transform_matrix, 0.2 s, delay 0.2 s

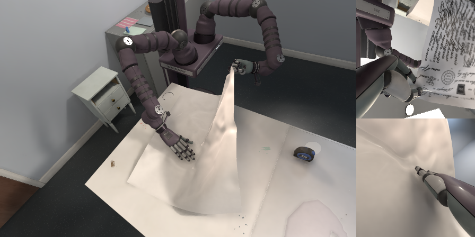R 335 -699 861, 22 -5 -98, 96 -17 22, 29, tips 61 118 84, 26 155 115, 5 170 117, -17 157 115, -36 124 108. L 445 -299 1138, -16 -83 54, 97 -2 25, 0, tips 13 -34 140, 16 -43 142, 7 -38 65, -9 -36 58, -23 -35 52. Camera 664 -994 1754, -40 42 -81, 83 54 -13
right matrix: 0.174 0.961 0.216 0.335 0.985 -0.168 -0.045 -0.699 -0.007 0.220 -0.975 0.861; gripper: 0.029; thumb: 0.061 0.118 0.084; index: 0.026 0.155 0.115; middle: 0.005 0.170 0.117; ring: -0.017 0.157 0.115; little: -0.036 0.124 0.108
left matrix: 0.200 0.967 -0.160 0.445 -0.560 -0.021 -0.828 -0.299 -0.804 0.255 0.537 1.138; gripper: 0.000; thumb: 0.013 -0.034 0.140; index: 0.016 -0.043 0.142; middle: 0.007 -0.038 0.065; ring: -0.009 -0.036 0.058; little: -0.023 -0.035 0.052

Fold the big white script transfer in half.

right matrix: 0.217 0.955 0.200 0.327 0.976 -0.210 -0.054 -0.695 -0.009 0.207 -0.978 0.859; gripper: 0.027; index: 0.026 0.153 0.116; middle: 0.004 0.168 0.119; ring: -0.017 0.156 0.116; little: -0.036 0.125 0.107
left matrix: 0.134 0.984 -0.117 0.460 -0.562 -0.021 -0.827 -0.300 -0.816 0.176 0.550 1.141; thumb: 0.015 -0.044 0.137; index: 0.017 -0.033 0.137; little: -0.023 -0.035 0.053
